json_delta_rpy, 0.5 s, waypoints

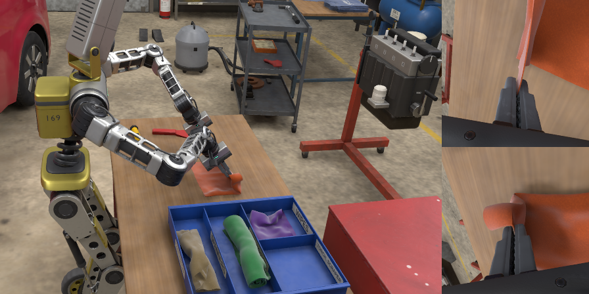R 548 -111 88, 56 3 -83, -82 -9 -56, 2. L 525 120 102, 56 1 -83, -83 -3 -56, 2. Base. Camera 67 -1705 1130, 24 84 -49, 97 -23 7

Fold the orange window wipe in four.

{"right": {"position": {"x": -26.5, "y": -3.6, "z": -21.8}, "rotation": {"roll": -0.2, "pitch": -1.9, "yaw": 0.7}, "grip": 0.00}, "left": {"position": {"x": -37.0, "y": -4.7, "z": -25.8}, "rotation": {"roll": 0.7, "pitch": 0.9, "yaw": -1.7}}, "base": {"forward": -0.2, "left": 0.0, "turn_left": 0.0}}
